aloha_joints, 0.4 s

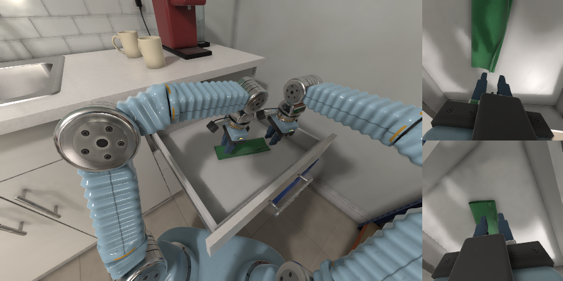R joints 18 17 46 93 -31 76 99, 500 -156 703, 15 7 -99, -90 -40 -16, 25. L joints -34 23 12 92 -30 86 -14, 426 17 705, 8 19 -98, -90 -40 -16, 26. Torso joints 184. Camera 54 13 1091, 71 12 -69, 17 -99 0
[-0.592, 0.399, 0.201, 1.605, -0.515, 1.506, -0.237, 0.28, 0.322, 0.297, 0.800, 1.632, -0.548, 1.322, 1.724, 0.27, 0.184]

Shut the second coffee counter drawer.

[-0.542, 0.435, 0.212, 1.474, -0.397, 1.621, -0.337, 0.28, 0.203, 0.416, 0.769, 1.435, -0.588, 1.599, 1.744, 0.27, 0.184]
